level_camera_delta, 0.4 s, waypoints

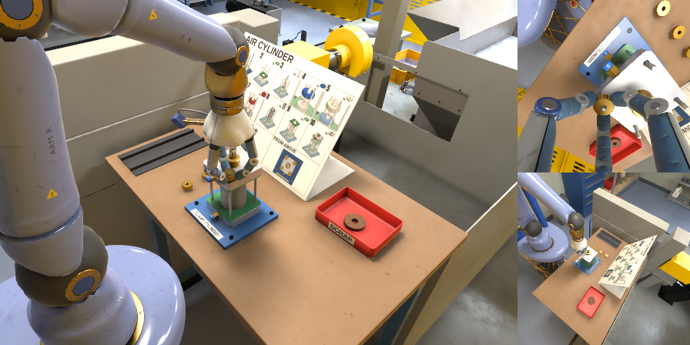R -46 485 586, 0 100 0, 58 0 82, 20, tips 0 -18 146, 15 10 145, -15 9 145. Base. Camera 646, 2 64 77, 100 -3 0

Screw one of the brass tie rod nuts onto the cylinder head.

R500500500500500500509t500495501i504502500m497502500 B500500500
